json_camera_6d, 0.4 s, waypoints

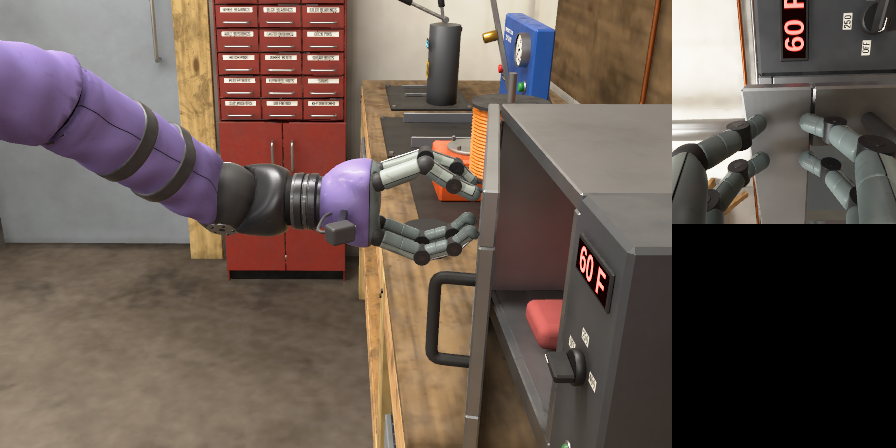R 133 -18 770, 100 4 -9, 0 93 38, 27, tips 18 -21 147, 18 21 146, -18 21 146, -18 -21 146. Camera 1456, 0 -93 -37
{"arm": {"position": [0.133, -0.018, 0.770], "rotation": [-0.100, 0.373, -0.922, 0.001, 0.927, 0.375], "gripper": 0.027, "thumb": [0.018, -0.021, 0.147], "index": [0.018, 0.021, 0.146], "middle": [-0.018, 0.021, 0.146], "ring": [-0.018, -0.021, 0.146]}}

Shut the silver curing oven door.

{"arm": {"position": [0.165, -0.016, 0.763], "rotation": [-0.051, 0.375, -0.926, 0.001, 0.927, 0.375], "gripper": 0.027, "thumb": [0.018, -0.022, 0.146], "index": [0.018, 0.021, 0.146], "middle": [-0.018, 0.021, 0.146], "ring": [-0.018, -0.021, 0.146]}}
